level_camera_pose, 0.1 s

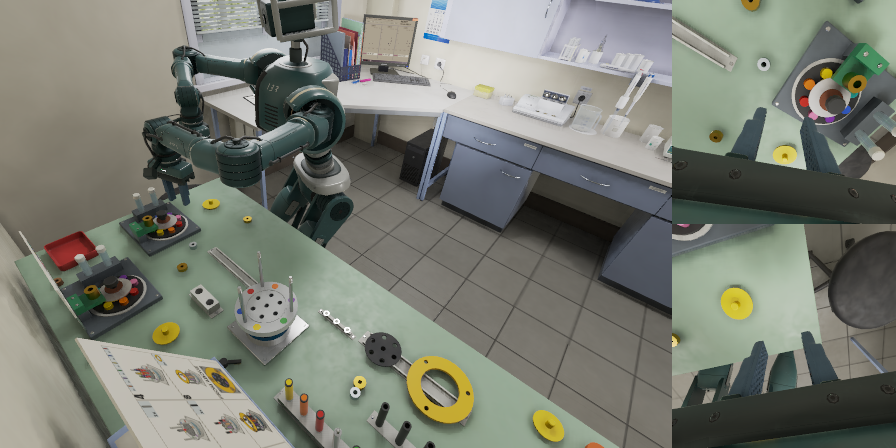R -433 591 1045, 0 100 -1, -74 0 67, 39. L -417 589 796, -1 100 0, -93 -1 37, 40. Base. Camera 739, 4 63 77, 100 -7 0
R392648511500600499426500567039 L396647449499600500407499537040 B500500500

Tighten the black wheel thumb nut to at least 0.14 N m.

done
